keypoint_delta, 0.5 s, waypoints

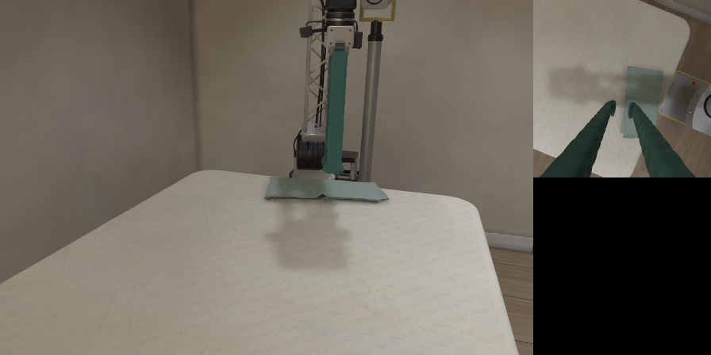R 162 286 1020, 0 100 0, 7 0 100, 42. Camera 1237, 0 31 95, 100 0 0

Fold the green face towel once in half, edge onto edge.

R510571519
